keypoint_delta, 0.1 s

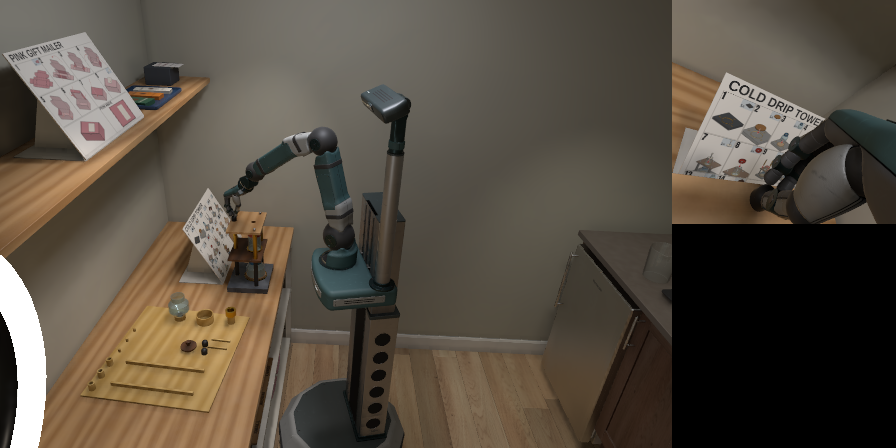R -379 924 1816, 0 100 1, -84 0 54, 4, tips 15 37 124, 24 56 126, 6 56 125. Base. Camera 1252, 2 47 88, 100 -4 0

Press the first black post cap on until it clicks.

R500509500504501498496501502t500500500i500500500m500501500 B500500500
